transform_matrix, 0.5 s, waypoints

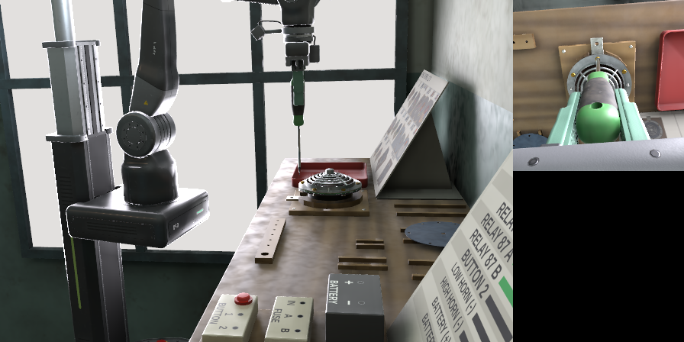R 502 -63 240, 0 0 -100, -25 97 1, 31. Base. Camera 893 -1253 378, -38 90 -23, 92 38 -4
matrix: -0.969 -0.247 -0.003 0.502 -0.247 0.969 0.005 -0.063 0.001 0.005 -1.000 0.240; gripper: 0.031
base: 0.000 0.000 0.000

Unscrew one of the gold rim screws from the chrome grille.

matrix: -0.971 -0.241 -0.003 0.505 -0.241 0.971 0.005 -0.062 0.002 0.006 -1.000 0.232; gripper: 0.021
